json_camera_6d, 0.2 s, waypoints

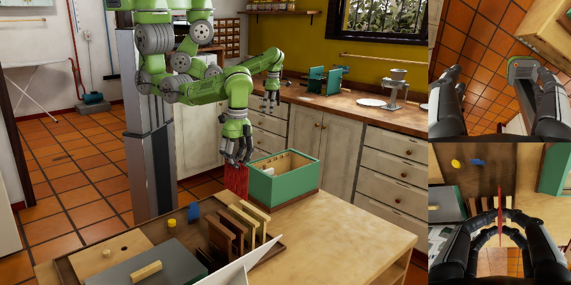R 70 61 1033, 1 93 38, 81 -23 54, 2, tips 18 -8 146, 18 9 146, -18 9 146, -18 -9 146. L 295 -185 1686, 1 93 38, -40 35 -85, 126, tips 18 74 147, 18 -74 147, -18 -74 147, -18 74 147. Base. Camera 725, -1 -93 -38
{"right": {"position": [0.070, 0.061, 1.033], "rotation": [-0.584, -0.301, 0.754, 0.812, -0.225, 0.539], "gripper": 0.002, "thumb": [0.018, -0.008, 0.146], "index": [0.018, 0.009, 0.146], "middle": [-0.018, 0.009, 0.146], "ring": [-0.018, -0.009, 0.146]}, "left": {"position": [0.295, -0.185, 1.686], "rotation": [0.915, 0.142, -0.377, -0.403, 0.351, -0.845], "gripper": 0.126, "thumb": [0.018, 0.074, 0.147], "index": [0.018, -0.074, 0.147], "middle": [-0.018, -0.074, 0.147], "ring": [-0.018, 0.074, 0.147]}, "base": [0.000, 0.000, 0.000]}

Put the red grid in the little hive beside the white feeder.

{"right": {"position": [0.091, 0.048, 1.060], "rotation": [-0.585, -0.305, 0.752, 0.811, -0.230, 0.538], "gripper": 0.000, "thumb": [0.018, 0.010, 0.136], "index": [0.018, -0.018, 0.131], "middle": [-0.018, -0.018, 0.131], "ring": [-0.018, 0.018, 0.130]}, "left": {"position": [0.295, -0.185, 1.685], "rotation": [0.915, 0.142, -0.377, -0.403, 0.351, -0.845], "gripper": 0.126, "thumb": [0.018, 0.074, 0.147], "index": [0.018, -0.074, 0.147], "middle": [-0.018, -0.074, 0.147], "ring": [-0.018, 0.074, 0.147]}, "base": [0.000, 0.000, 0.000]}
